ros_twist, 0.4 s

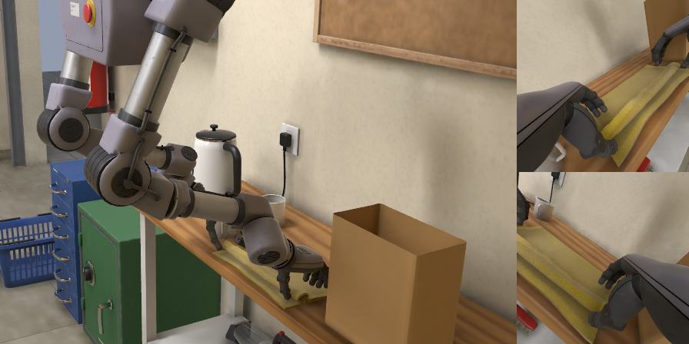R 310 -180 785, 23 19 -96, 95 18 26, 52, tips 15 13 124, 23 80 125, 5 80 125, -14 81 122, -35 81 110. L 307 99 785, 11 -36 -93, -89 38 -26, 53, tips 15 -13 124, 24 -80 125, 5 -80 125, -14 -80 122, -35 -80 110. Base. Camera -499 -1235 1453, 52 80 -30, 84 -54 4

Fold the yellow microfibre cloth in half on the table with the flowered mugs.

right_twist: {linear: {x: -0.103, y: 0.001, z: 0.051}, angular: {x: 0.06, y: 0.02, z: 0.09}}
right_gripper: {position: 0.052}
right_thumb: {thumb_x: 0.000, thumb_y: 0.000, thumb_z: 0.000}
right_index: {index_x: 0.000, index_y: 0.000, index_z: 0.000}
right_middle: {middle_x: 0.000, middle_y: 0.000, middle_z: 0.000}
right_ring: {ring_x: 0.000, ring_y: 0.000, ring_z: 0.000}
right_little: {little_x: 0.000, little_y: 0.000, little_z: 0.000}
left_twist: {linear: {x: -0.106, y: 0.003, z: 0.051}, angular: {x: -0.09, y: 0.03, z: -0.17}}
left_gripper: {position: 0.053}
left_thumb: {thumb_x: 0.000, thumb_y: 0.000, thumb_z: 0.000}
left_index: {index_x: 0.000, index_y: 0.000, index_z: 0.000}
left_middle: {middle_x: 0.000, middle_y: 0.000, middle_z: 0.000}
left_ring: {ring_x: 0.000, ring_y: 0.000, ring_z: 0.000}
left_little: {little_x: 0.000, little_y: 0.000, little_z: 0.000}
cmd_vel: {linear: {x: 0.000, y: 0.000}, angular: {z: 0.000}}
